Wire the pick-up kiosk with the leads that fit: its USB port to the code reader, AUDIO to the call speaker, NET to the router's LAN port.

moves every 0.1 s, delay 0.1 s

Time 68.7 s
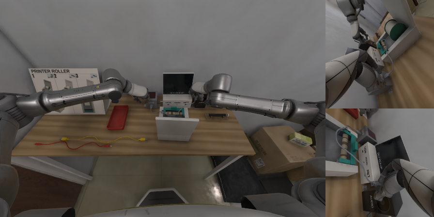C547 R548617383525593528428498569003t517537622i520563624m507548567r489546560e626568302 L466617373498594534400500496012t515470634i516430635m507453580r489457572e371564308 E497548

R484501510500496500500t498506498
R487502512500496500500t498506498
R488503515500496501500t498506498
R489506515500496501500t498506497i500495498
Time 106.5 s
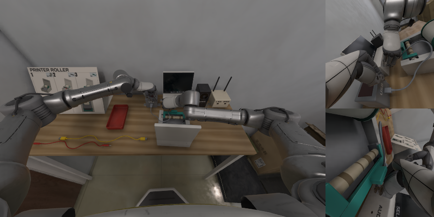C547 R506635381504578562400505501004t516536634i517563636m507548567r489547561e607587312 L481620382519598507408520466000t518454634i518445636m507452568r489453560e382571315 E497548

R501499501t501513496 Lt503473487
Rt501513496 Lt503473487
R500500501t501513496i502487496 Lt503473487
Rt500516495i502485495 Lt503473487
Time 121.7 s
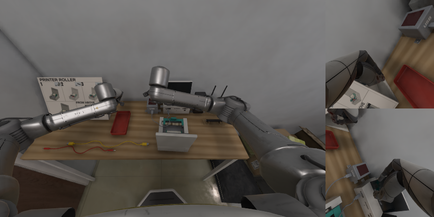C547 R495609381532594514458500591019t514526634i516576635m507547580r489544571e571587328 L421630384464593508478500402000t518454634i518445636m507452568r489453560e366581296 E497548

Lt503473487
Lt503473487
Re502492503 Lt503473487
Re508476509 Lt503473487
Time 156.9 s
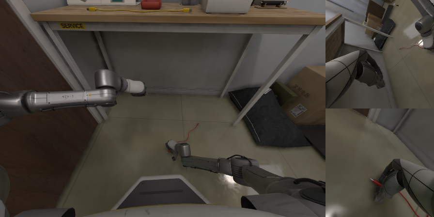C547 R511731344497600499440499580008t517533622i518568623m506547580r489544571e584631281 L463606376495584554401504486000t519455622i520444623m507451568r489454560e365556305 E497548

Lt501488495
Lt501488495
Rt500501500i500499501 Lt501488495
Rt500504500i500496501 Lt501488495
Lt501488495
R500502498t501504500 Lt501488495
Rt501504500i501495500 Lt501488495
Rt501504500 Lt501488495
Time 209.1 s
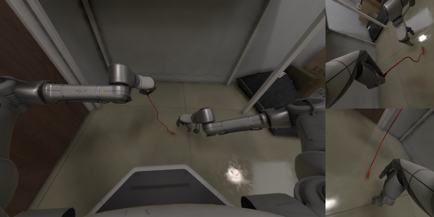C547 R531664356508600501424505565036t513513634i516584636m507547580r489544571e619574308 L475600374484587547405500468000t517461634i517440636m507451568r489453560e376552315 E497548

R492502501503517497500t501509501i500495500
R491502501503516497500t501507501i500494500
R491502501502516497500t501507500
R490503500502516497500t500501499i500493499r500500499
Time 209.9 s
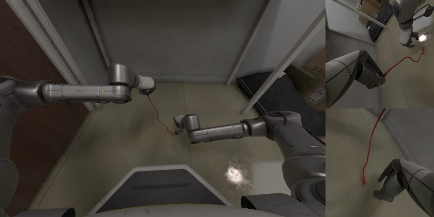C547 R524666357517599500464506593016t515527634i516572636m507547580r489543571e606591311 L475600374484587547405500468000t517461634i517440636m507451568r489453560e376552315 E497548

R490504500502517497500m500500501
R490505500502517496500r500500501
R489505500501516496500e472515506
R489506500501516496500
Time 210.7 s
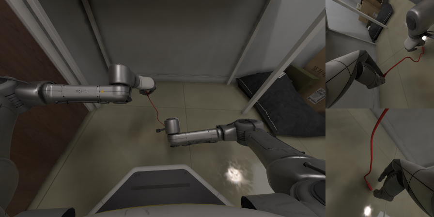C547 R516672357524597494513503599016t515528634i516573636m507547580r489544572e584607313 L475601374484587547405500468000t517461634i517440636m507451568r489453560e376553315 E497548

R493506499501508498500
R496503499501504499500
hold
hold
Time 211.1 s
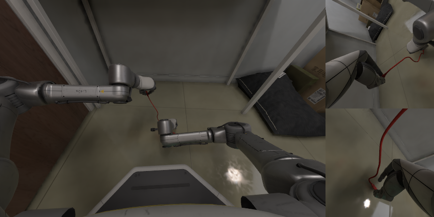C547 R514675356525596493524501597016t515528634i516573636m507547580r489544572e579609312 L475601374484587547405500468000t517461634i517440636m507451568r489453560e376553315 E497548

R500502501
R501506501e499499501
R501510501
R502511501
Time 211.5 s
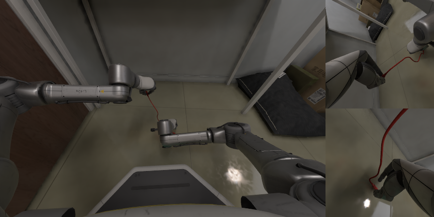C547 R514676357525596493524501597016t515528634i516573636m507547580r489544572e579609312 L475601374484587547405500468000t517461634i517440636m507451568r489453560e376553315 E497548

R501510500
R501507500
hold
hold
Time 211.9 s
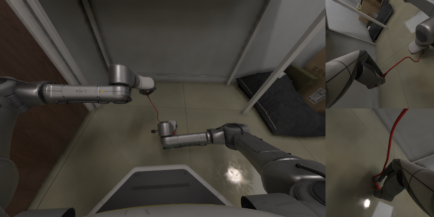C547 R514681357526596493523501597016t515528634i516573636m507547580r489544572e578611311 L475601374484587547405500468000t517461634i517440636m507451568r489453560e376553315 E497548

R500500500
hold
R500499499t501503500i500498500
Rt501506500i500495500
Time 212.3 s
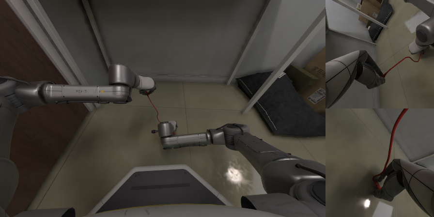C547 R514681357525596493523501597016t515528634i516573636m507547580r489544572e578611311 L475601374484587547405500468000t517461634i517440636m507451568r489453560e376553315 E497548

R500499498i500494500
Rt501505500i500494500
Rt501504500i501494500
Rt501504500i501494500
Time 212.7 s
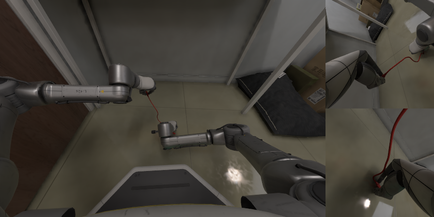C547 R514681356525596493523501597006t516535634i517566636m507547580r489544572e578611311 L475601374484587547405500468000t517461634i517440636m507451568r489453560e376553315 E497548

Rt501504500i501494500
Rt501504500i501494500
Rt500503499i500496499
Rt501509497i501491496m500500498r500500498
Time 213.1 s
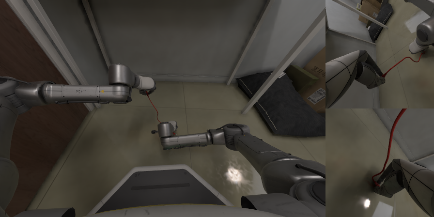C547 R514681356525596493523501597001t516538635i518562637m507547580r489544572e578611311 L475601374484587547405500468000t517461634i517440636m507451568r489453560e376553315 E497548

Rt501515495i502485494m500500496r500500497
Rt502516495i503485494r500500497
Rt502516494i503484494m500500497r500500497
Rt502516494m500500497r500500497
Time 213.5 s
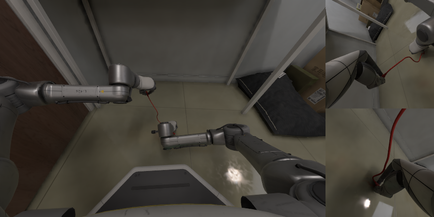C547 R514681356525596493523501597000t517539634i518560636m507547577r489544568e578611311 L475601374484587547405500468000t517461634i517440636m507451568r489453560e376553315 E497548

Rt501516495m500500497r500500497
Rt501515495m500500497r500501497
Rt501515495m500500497r500501497
Rt501516495m500500497r500501497
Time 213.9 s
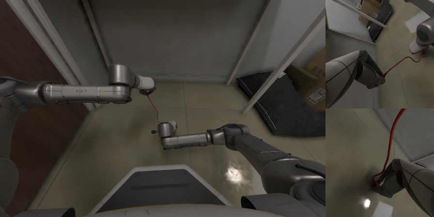C547 R514681356525596493523501597000t517539634i518560636m507547573r489544564e578611311 L475601374484587547405500468000t517461634i517440636m507451568r489453560e376553315 E497548

Rt501516495m500500497r500501497
Rt501516495m500500497
R501494500t501516495m500501497r500501498
R501486500t502516494r500501499
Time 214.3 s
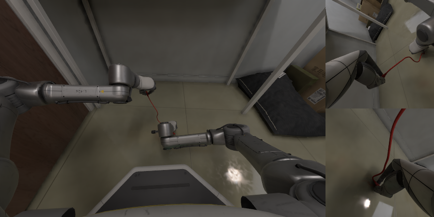C547 R514681356525596493523501597000t517539634i518560636m507547569r489546561e579611311 L475601374484587547405500468000t517461634i517440636m507451568r489453560e376553315 E497548

R502478500500499500500t502516494 L499500500500501500500
R502474499500496499500t502516494e508488508 L497501500500502500500
R502474500501493498500t501515495 L497501500
R500477501502489498500t501515495 L497500500500501500500
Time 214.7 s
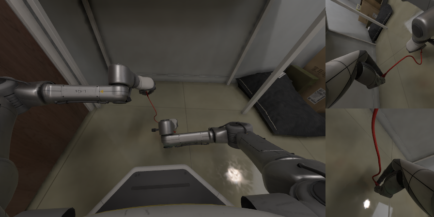C547 R515671356526596494520501598000t517539634i518560636m507548568r489546560e582606314 L474601374485587547405500470000t517461634i517440636m507451568r489453560e375553314 E497548

R500480501502487498500t502515495 L497500500500502500500
R500482500501486498500t502516495 L498501500
R501484500501485497500t502516495 L498501500500501500500
R500486501501485497500t502516495e511483507 L498501500500501500500
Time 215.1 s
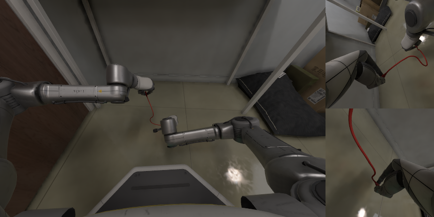C547 R515663357530595502500498600000t517539634i518560636m507548568r489546560e587600316 L473602374486587548404500472000t517461634i517440636m507451568r489453560e374552313 E497548

R500487502502486498500t502516495 L497501500500502500500
R499487502502486498500t502516495 L497501499
R499487502501486498500t502516494 L497501499500501500500
R499488503501486498500t502516494 L497501500500501500500
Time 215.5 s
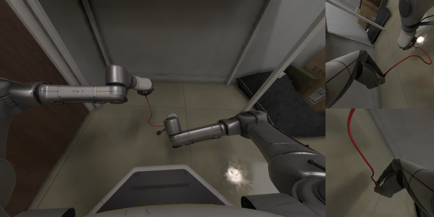C547 R515659358532594510481496598000t517539634i518560636m507548568r489546560e591595318 L472603374487587548404500473000t517461634i517440636m507451568r489453560e373552313 E497548

R500488503502486498500t502516494e512482505 L497501500500502500500
R500487503502485498500t502515495 L497500500
R500486504501485498500 L497500500500501500500
R500486504501486498500 L497500501500502500500
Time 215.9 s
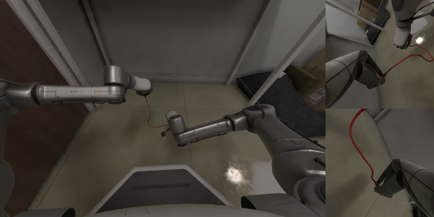C547 R515653360532592520458495591000t517539634i518560636m507548568r489546560e596586320 L470603375488587548403500476000t517461634i517440636m507451568r489453560e372552311 E497548

R500486504502486498500 L497501501
R500484504502486498500 L497501500501501500500
R500482504501486499500 L497501500500501500500
R501481504501486499500e512476502 L497501500500502500500
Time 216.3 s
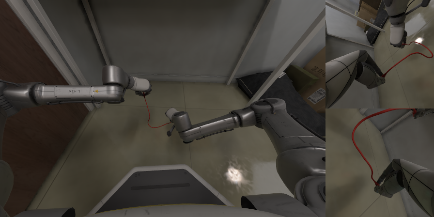C547 R515646362530591529440494580000t517539634i518560636m507548568r489546560e601579321 L469604375489587549403500478000t517461634i517440636m507451568r489453560e371551310 E497548

R500480505502485498500 L497501500
R499479506502485498500 L497501500500501500500
R498478507501486498500 L497500500500501500500t501491497i502510496
R499477508501486498500 L497500500500502500500
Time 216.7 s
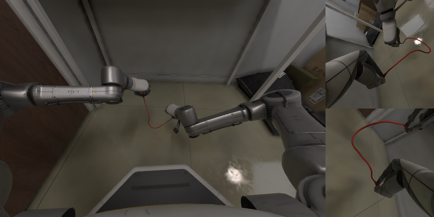C547 R515638365526589538424495565000t517539634i518560636m507548568r489546560e606568322 L468605375490587549402500480000t517461634i517440636m507451568r489453560e370551310 E497548

R499476509501486498500 L497501500
R498474509502486498500 L498501500500501500500
R496473509502486498500e505469502 L498501500500502500500
R496473509501485498500 L497500500
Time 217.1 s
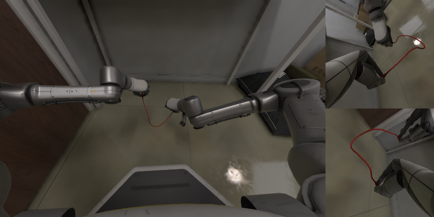C547 R513628369520587545412496547000t517539634i518560636m507548568r489546560e608556322 L467605375491587549402500482000t517461634i518440635m507451568r489453560e369550309 E497548

R497473510501485498500 L497500500500501500500t501490497i501508497
R497472510501486498500 L497500500500501500500
R496472511502486498500 L497501500500502500500
R496471511502486498500 L497501500
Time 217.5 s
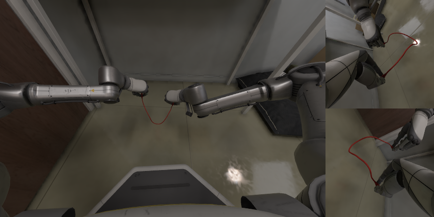C547 R512616374513586550404499527000t517539634i518560636m507548568r489546560e609542322 L465606376492587549401500484000t517461634i518440635m507451568r489453560e368549308 E497548

R496474510501487499500 L497500500501501500500
R497481508501491499500
R499489506500495499500 L499500500500501500500
R500495502
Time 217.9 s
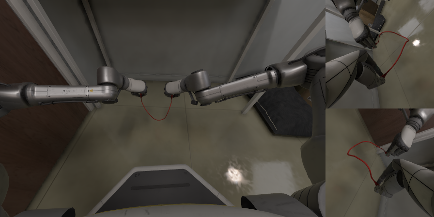C547 R510607378507584553401501511000t517539634i518560636m507548568r489546560e608532322 L464606376493587550401500486000t517461634i518440635m507451568r489453560e367549308 E497548

R500498500500499500500
hold
hold
L500498499
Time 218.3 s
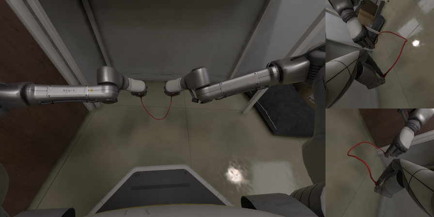C547 R510606378506584553400501510000t517539634i518560636m507548568r489546560e608531322 L464606376493587549401500486000t517461634i518440635m507451568r489453560e367549308 E497548

R500497500 L500497499
R500494500e498493501 L500494500e501494501
R500491499e498489501 L500491500e501490501
R500488499e499488501 L500487500e501488501
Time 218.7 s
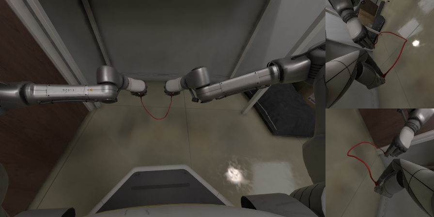C547 R510606378506584553400501510000t517539634i518560636m507548568r489546560e608530322 L464606376493587549401500486000t517461634i518440635m507451568r489453560e367548308 E497548

R501486499e500487501 L500485499e501486501
R501481500e499483501 L501481499e501483501
R500478500e499480501 L501478499e501480501
R500476500e499478501 L500476500e501478501
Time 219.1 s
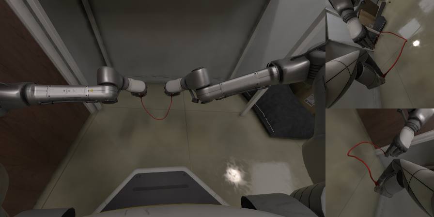C547 R510607378506584553400501510000t517539634i518560636m507548568r489546560e608531322 L464607376493587549401500486000t517461634i518440635m507451568r489453560e367549307 E497548

R500473499e499475500 L500473500e501475501
R500472499e499474500 L500472500e501475501
R500474499e499476500 L500474499e501476501
R500477500e499479501 L500477499e501479501
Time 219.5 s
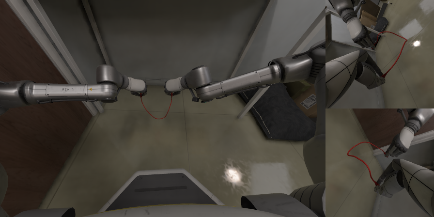C547 R510605378506584553401501510000t517539634i518560636m507548568r489546560e608529321 L464605376493587549401500486000t517461634i518440635m507451568r489453560e367547308 E497548

R500479500e499480501 L500479499e501480501
R500478499e499480501 L500478500e501480501
R500477499e499479501 L500477500e501479501
R500475500e499477501 L500475499t500490497i501508498e501477501
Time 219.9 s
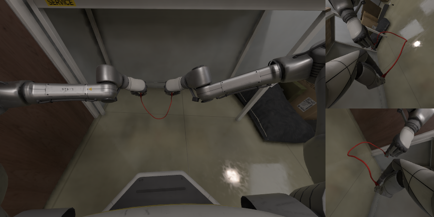C547 R510605378506584553401501510000t517539634i518560636m507548568r489546560e608529321 L464605376493587549401500486000t517461634i518440635m507451568r489453560e367548307 E497548

R500476500e499477501 L500475499t500490497e501477501
R500476499e499477501 L500476500t500490497e501477501
R500476499e499477501 L500476500t501491497e501477501
R500477499e499479501 L500477499t501491497i502509497e501478501
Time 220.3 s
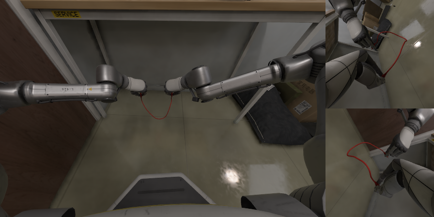C547 R510605378506584553400501510000t517539634i518560636m507548568r489546560e608529321 L464605376493587549401500486000t517461634i517440636m507451568r489453560e367548307 E497548

R500477499e499479501 L500477499t500491497e501478501
R500476500e499478501 L500476499t500491497e501478501
R500475500e499476501 L500475500t500491497i501509497e501477501
R500476499e499478501 L500477499t501491497e501478501
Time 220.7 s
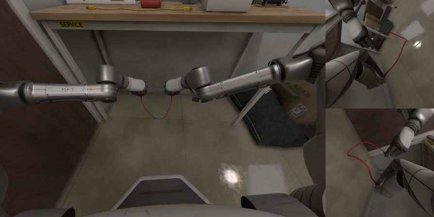C547 R510605378506584553400501510000t517539634i518560636m507548568r489546560e608529321 L464605376493587549401500486000t517461634i518440636m507451568r489453560e367548307 E497548

R500477499e499478501 L500477499t501491497e501478501
R500476499e499477501 L500476499t500490497e501477501
R500475500e499477501 L500474500t500491497e501477501
R500475500e499477501 L500475500t500491497e501477501
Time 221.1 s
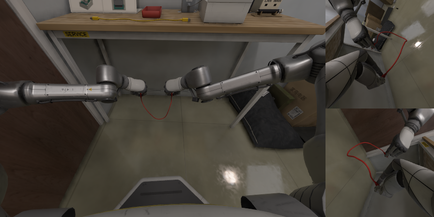C547 R510605378506584553400501510000t517539634i518560636m507548568r489546560e608529321 L464605376493587549401500486000t517461634i518440636m507451568r489453560e367548307 E497548

R500476499e499477501 L500476499t500491497e501477501
R500476499e499477501 L500476499t500490497e501477501
R500476499e499478501 L500476499t500490497e501478501
R500477499e499479501 L500477500t500491497e502478502
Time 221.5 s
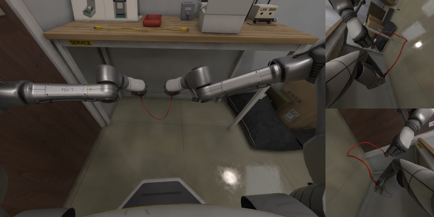C547 R510605378506584553400501510000t517539634i518560636m507548568r489546560e608529321 L464605375493587549401500486000t517461634i518440636m507451568r489453560e367548307 E497548

R500476499e499478501 L501476499t500491497e502478502
R500477500e499478501 L501476499t500491497e501478501
R500476500e499478501 L500477499t500491497e501478501
R500477499e499478501 L500477500t500491497e501478501
